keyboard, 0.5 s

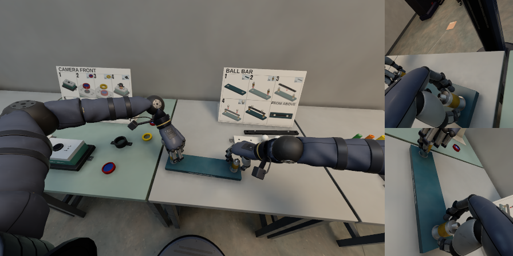R 174 493 283, 1 100 1, -67 0 74, 33, tips 15 23 124, 24 70 126, 6 70 125, -10 41 63, -22 40 58. L -83 493 324, 0 100 0, -65 0 76, 33, tips 15 -23 125, 24 -71 126, 6 -71 125, -10 -42 64, -22 -39 57. Camera 555, 0 71 70, 100 0 0

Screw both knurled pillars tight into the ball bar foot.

R> w1 q29 x1 ring 0 -1 2 L> q29 ring 0 1 1 little 0 0 1
